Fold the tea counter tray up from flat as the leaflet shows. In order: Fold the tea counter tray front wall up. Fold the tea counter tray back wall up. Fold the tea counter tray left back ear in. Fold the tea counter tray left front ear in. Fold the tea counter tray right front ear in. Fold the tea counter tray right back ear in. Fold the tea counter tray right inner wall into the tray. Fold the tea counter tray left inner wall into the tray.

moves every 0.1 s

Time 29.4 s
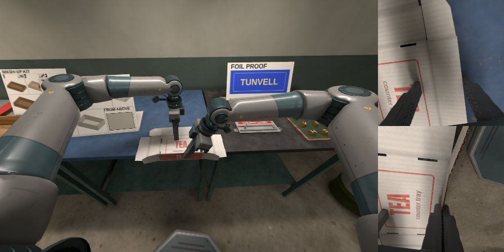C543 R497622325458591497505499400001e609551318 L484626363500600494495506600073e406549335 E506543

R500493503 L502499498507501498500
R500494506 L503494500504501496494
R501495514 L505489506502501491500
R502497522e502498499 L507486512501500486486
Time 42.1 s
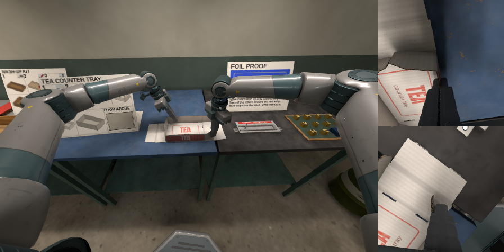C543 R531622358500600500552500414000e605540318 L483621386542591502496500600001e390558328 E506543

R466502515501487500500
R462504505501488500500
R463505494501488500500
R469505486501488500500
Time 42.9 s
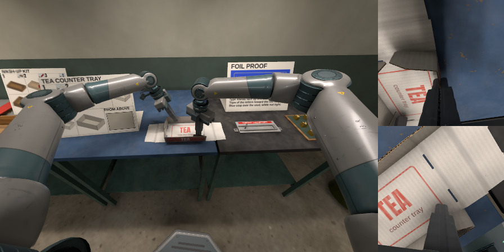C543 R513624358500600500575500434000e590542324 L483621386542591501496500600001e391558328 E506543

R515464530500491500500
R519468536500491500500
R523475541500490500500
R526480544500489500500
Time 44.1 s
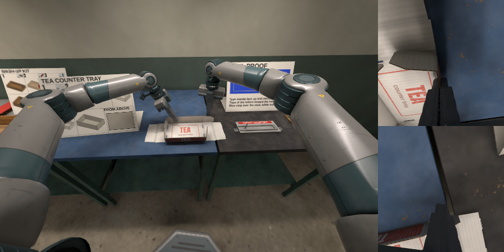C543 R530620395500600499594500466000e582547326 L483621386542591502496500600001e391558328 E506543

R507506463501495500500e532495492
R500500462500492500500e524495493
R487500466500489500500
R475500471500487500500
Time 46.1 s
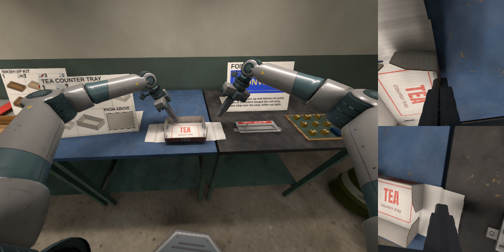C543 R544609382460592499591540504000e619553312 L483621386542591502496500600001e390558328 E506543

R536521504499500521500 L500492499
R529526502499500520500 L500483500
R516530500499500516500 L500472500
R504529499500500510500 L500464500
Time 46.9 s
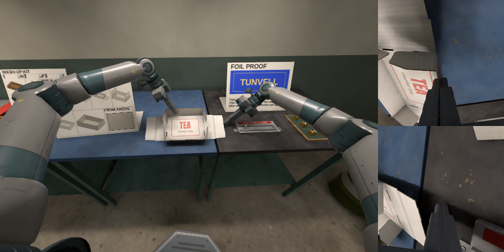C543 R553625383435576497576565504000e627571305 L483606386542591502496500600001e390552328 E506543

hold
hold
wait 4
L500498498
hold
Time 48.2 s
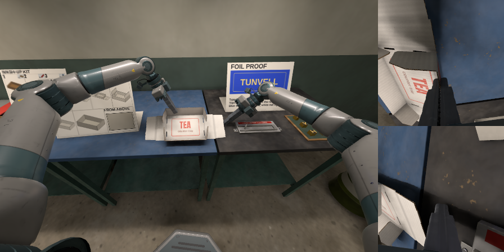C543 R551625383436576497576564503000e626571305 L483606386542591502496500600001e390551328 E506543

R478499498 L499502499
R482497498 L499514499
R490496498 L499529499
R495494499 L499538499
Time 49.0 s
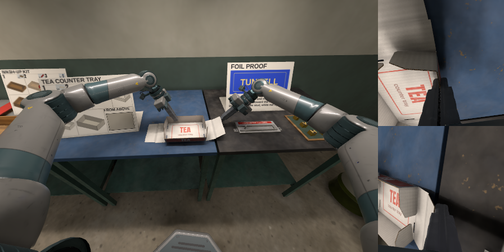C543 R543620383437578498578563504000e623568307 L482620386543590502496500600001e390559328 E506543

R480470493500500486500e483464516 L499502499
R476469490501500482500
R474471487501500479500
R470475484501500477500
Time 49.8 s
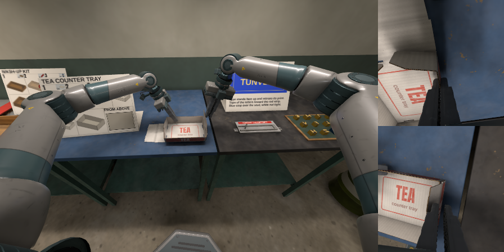C543 R525605375479598500598521504018e604541319 L482621386542591501496500600001e390559328 E506543

R484504486501500480523
R490509487500500485500
R494514489500500491505
R497518493
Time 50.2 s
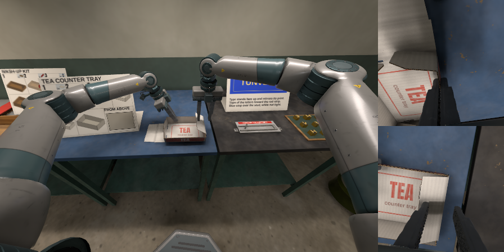C543 R520608371499600501600501504045e592537323 L482621386542591501497500600001e391559328 E506543

R499520496
R500520497
R501519498500500500495
R501518499
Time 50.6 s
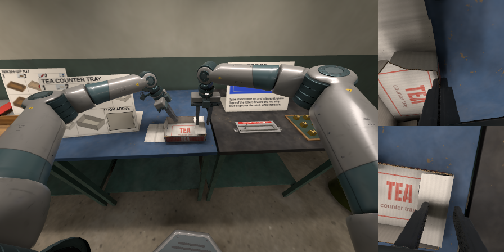C543 R519614370500600501600500504041e591540324 L482621386542591501497500600001e391559328 E506543

R501518499500500500493e497509502
R501517499
R502515499500499500496
R504511499
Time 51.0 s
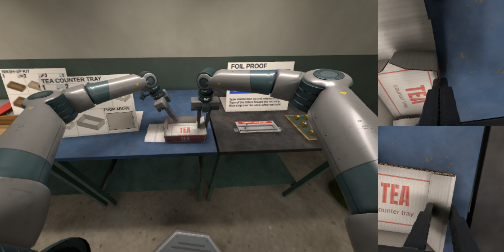C543 R519620370500600500600500504030e591543324 L482621386542591501496500600001e391559328 E506543

R505507499500500500492
R506503499
R506500500500500500492
R505498500
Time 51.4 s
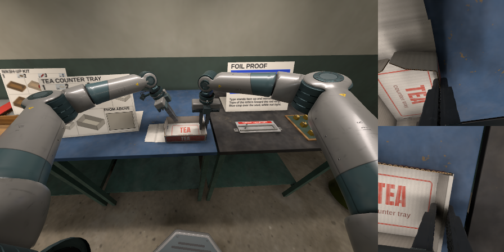C543 R520622370499600500600501504017e592544324 L483621386542591502496500600001e391559328 E506543

R505496499500500500492
R504496499500500499492
R504496498500500499492 L499499499
R503496499500500499493
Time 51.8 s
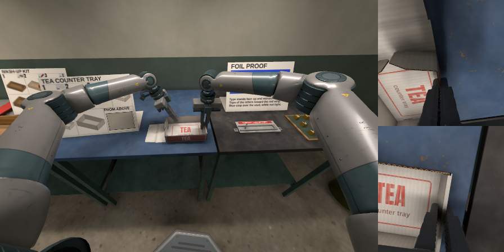C543 R521622370499600500600501505011e593544324 L483621386543590502496500600001e390559328 E506543

R502495499500500499494
hold
hold
hold
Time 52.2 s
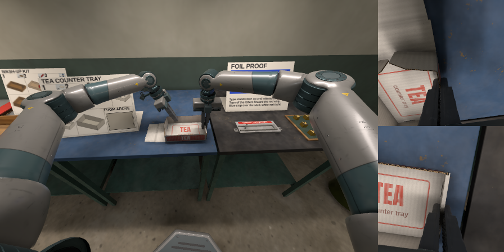C543 R522621370500600500600500505006e592543324 L483620386543590502496500600001e390559328 E506543

hold
R501502499 L500501499500500502525
R501506499 L499499500500500502524
R501511498 L495487500e501489501
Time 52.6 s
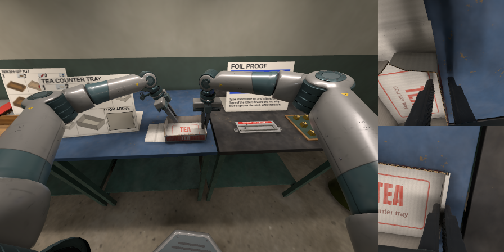C543 R522622370500600500600500505006e593543324 L483621386542591501496500600025e391559328 E506543

R501513499 L490474499501500500495
R500514498 L482464496502502500500
R499518498 L477462494503506500495
R499519499 L475469491507515500500
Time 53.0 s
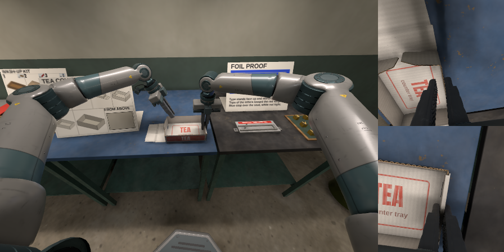C543 R522623371500600501600500505007e593545325 L477610386542591502498498600015e386553327 E506543

R500519499 L474478486511524500495
R501518499 L474487480514531500500
L473492477515533500497
L472495474516533499500
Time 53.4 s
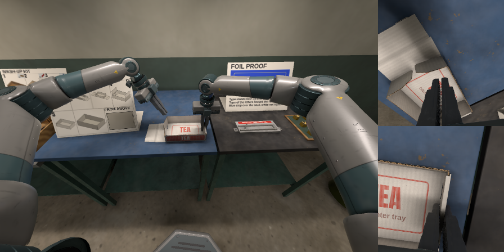C543 R521626371500600501600500505007e592546325 L468604380543590503530483594004e377552320 E506543

L471497471516532498497
R502506498 L469500467517532496500
R502503498 L468503465518532495500
R502501498 L467507464518531494500e460512456
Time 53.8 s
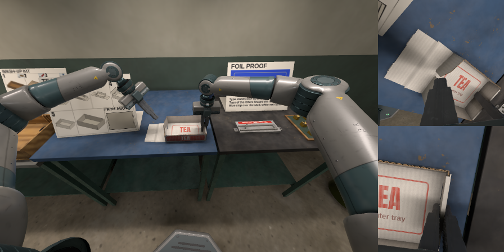C543 R522626371500600501600500505006e593546325 L457604369548588504561464570000e364556308 E506543

R502499498 L466509465518531493500e464510456
L466512470518531493500e467511455
R501499498 L466517475519531492500e473512459
L467526481520530492500
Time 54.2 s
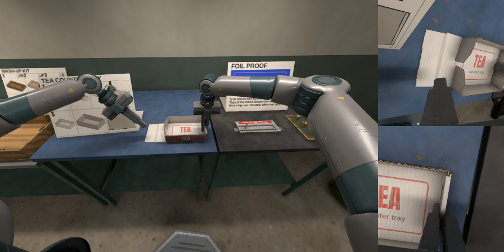C543 R522626371500600500600500505006e593546324 L445609359557582504577446534000e352560292 E506543

L469533486520527492500
L478526492514519494500
R501499499
L498503498
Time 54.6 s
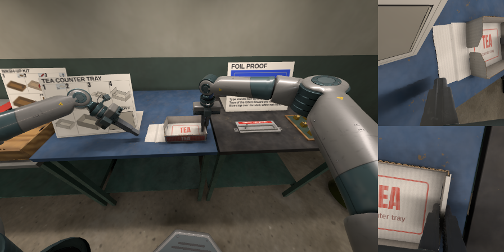C543 R522626371500600500600500505006e593546324 L437618355564577503577436504000e347564282 E506543

hold
hold
hold
hold
R500494499 L502505499
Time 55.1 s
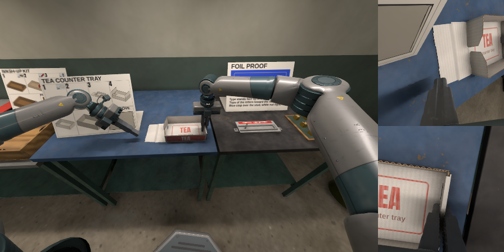C543 R522626371500600500600500505006e593546324 L436618355564577503577436503000e346564282 E506543

R500488499 L504510500
R500478499 L505514500
R501472499 L505513500
R501471499 L505509499
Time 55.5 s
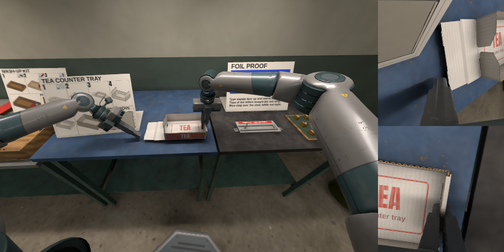C543 R522620371500600500600500505006e593543324 L438622356564577502577436503000e347565283 E506543

R501476498 L505505498
R500485498 L509502499
L514501499
R501497499 L520501500
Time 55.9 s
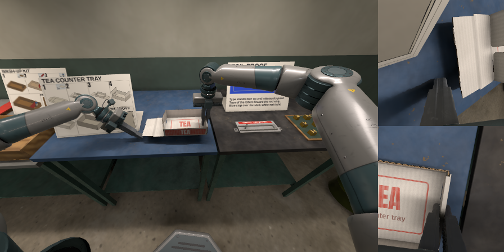C543 R522614371500600500600500505006e593540324 L440624356564577503577436503000e348566284 E506543

R501500499 L522500500
R501510499 L518499500
R500521499 L511497500
R500528498 L507495499
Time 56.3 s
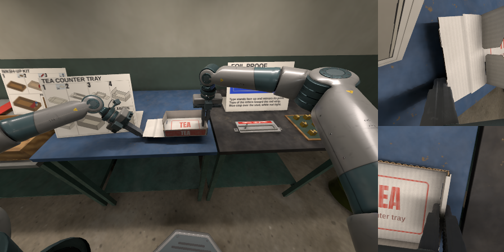C543 R522617371500600500600500505006e593542324 L446624356564577503577436504000e350567288 E506543

R499527498 L508491499
R499520498e497511502 L511485499500500502500
R501512499e498505501 L514479499500500504500
R501505499 L517472502500500509500
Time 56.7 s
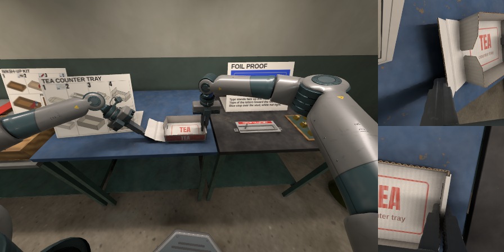C543 R522626370500600500600500505006e593546324 L449620356562578502578438504000e351566290 E506543

L520470504500500514500
L525469508500500518500
L528471510499500521500e542474554
L531475513499500523500e550471558
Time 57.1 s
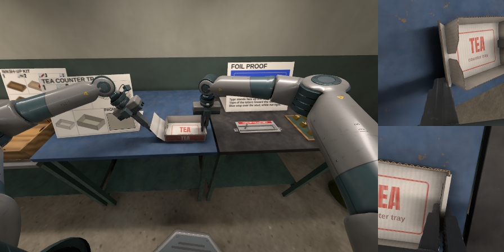C543 R522626371500600500600500504006e593546324 L457611358547588502588453504000e360560303 E506543

L532479514499500524514
L532488514500500524510
L529494513500500523517
L523501511499500522500
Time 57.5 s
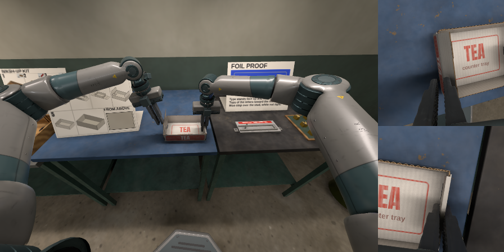C543 R521626370500600500600500504006e592546324 L467605363520598501598480504024e380550321 E506543

L516505511500500520517
L511509510500500515500
L507513508501500509505
L504518504
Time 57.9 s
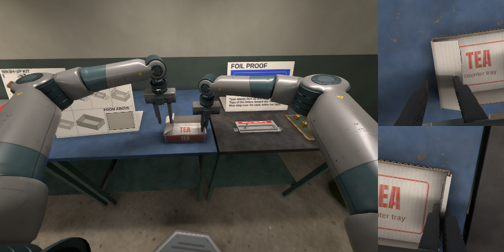C543 R521626370500600500600500504006e592546324 L471608367501600500600499504045e394547330 E506543

L502521502
L501520500
L501518500500500500495
L501516499
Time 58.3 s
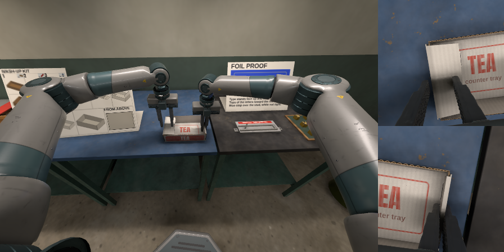C543 R521626370500600500600500504006e592545324 L472615367500600500600500504040e395550331 E506543

L501517499500500500493
L500516499
L499514499500500500497
L498511498
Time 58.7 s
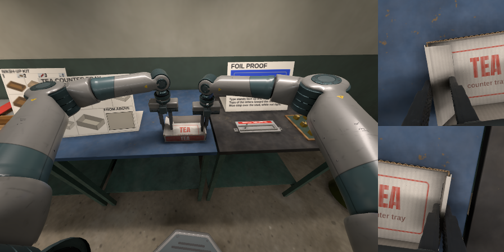C543 R521626370500600501600500504006e592545324 L472620368500600500600500504031e395553331 E506543

L497507499500500500491
L496503499
L496500499500500500490
L496498499500500501490
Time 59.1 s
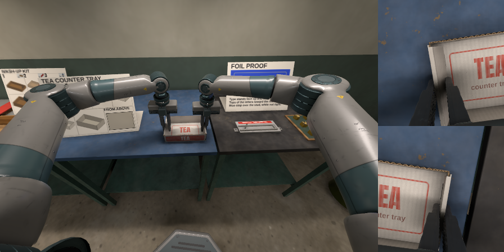C543 R521626370500600500600500504006e592545324 L471622367500600500600500504017e394554330 E506543

L496496499500500501492
L497495499500500501492
L498495499501499501493
L499496499501499501494
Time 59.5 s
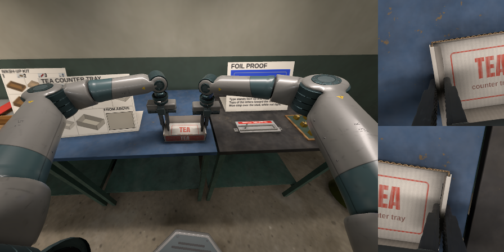C543 R521626370499600500600501504006e592546324 L470621367501600500600499504011e393554330 E506543

L500496499500500502494
L500497499500500501500
hold
L501498499
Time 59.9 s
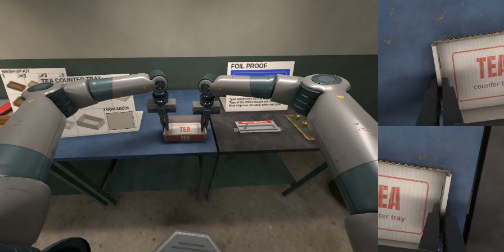C543 R521626370500600500600500504006e592545324 L470621367499600500600501504006e394553330 E506543

hold
L501498499500500500490
R501499499500500500522 L501499500500500500505
L502503500
R501496499 L502508499
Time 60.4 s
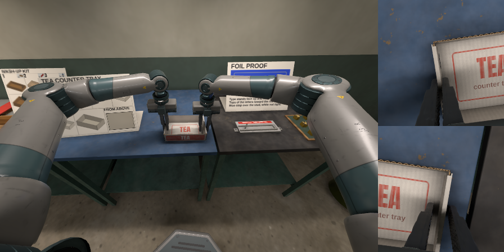C543 R521626370500600500600500504028e592546324 L470621368499600500600501504006e394553330 E506543

R500490499 L501511499e500505500
R500482500 L500512499e500504500
R500472500 L500514499
R500464500 L500518499500500500500
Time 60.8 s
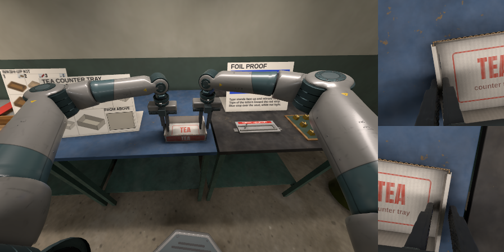C543 R521619371500600500600500504028e592543325 L470624368499600501600501504007e394554331 E506543

R503456498 L500518499
R504454495 L499518499
R504466495 L499515498
R502482497 L499512498
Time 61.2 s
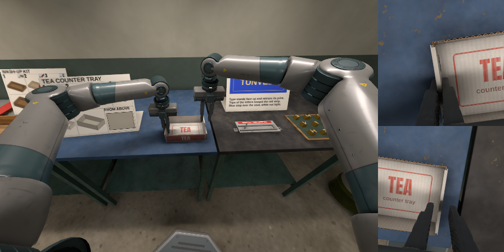C543 R522606370500600501600500504028e593535323 L470627368500600501600500504007e394556331 E506543

L499508498
L499505498
L499501498
L499498498
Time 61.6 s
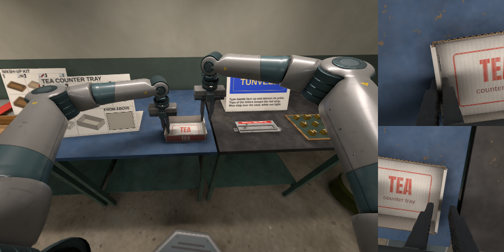C543 R522605370500600500600500504028e594534322 L470627368500600501600500504007e394556330 E506543

L499497498
hold
hold
hold
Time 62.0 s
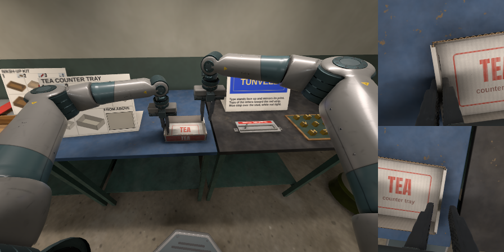C543 R522605369500600500600500504028e594534322 L470626368500600500600500504006e394556330 E506543

hold
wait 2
R508493496500500501508 L500497499500500500522
R514486493500500502517 L500492499500500500524
R520481491500500503500 L500476498
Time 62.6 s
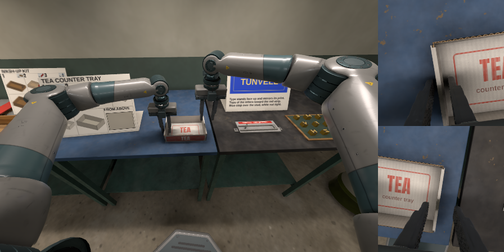C543 R524603368499600500600501504045e596534321 L470625367500600500600500504031e394555330 E506543

R520479489500500504508 L501460497
R521479489500500504500 L500450496
R520480489500500504508 L498449495500500500514
R520481489500500503500 L494452493500500499500
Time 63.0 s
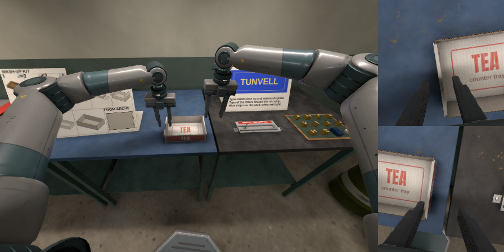C543 R531597365494600500600506504061e605531317 L470611367500600500600500504044e393548329 E506543

R520481490500500503509 L489456490500500497513
R520480490499500503500e521492487 L480460485500500495500
R519480490499500503500 L471463481500500494513
R513485492 L461466477500500494500
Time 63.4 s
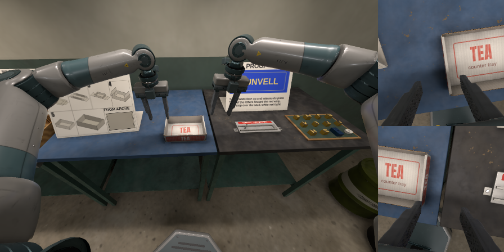C543 R538590362490600500599510504070e613529312 L464597363505600501600495504070e385542324 E506543

R507493495500500501500 L458471476500500495500
L469480482499500496500
L484490490
hold
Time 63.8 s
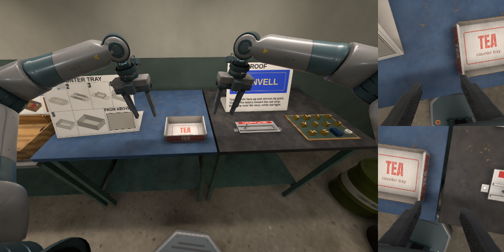C543 R540589361489599500599511504070e616528311 L453589357511599501599489504070e373541316 E506543

hold
R501499499
hold
hold
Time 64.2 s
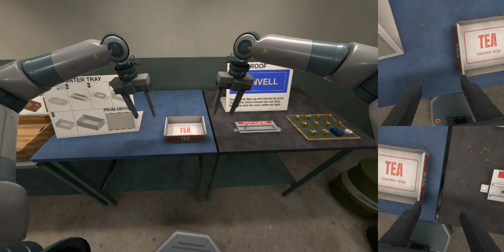C543 R540589361489599500599511504070e615528311 L452589356510599500599490504070e373541316 E506543

hold
R500499499
hold
hold
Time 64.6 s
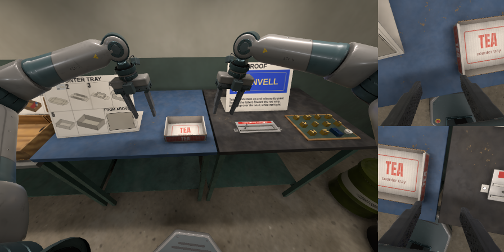C543 R540589361489599500599511504070e615528311 L452589356510599500599490504070e373541316 E506543

hold
hold
hold
hold
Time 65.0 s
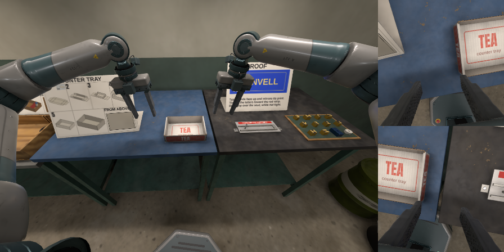C543 R539589361489599500599511504070e615528311 L452589356510599500599490504070e373541316 E506543

hold
hold
hold
hold
hold
hold
L500499499
done
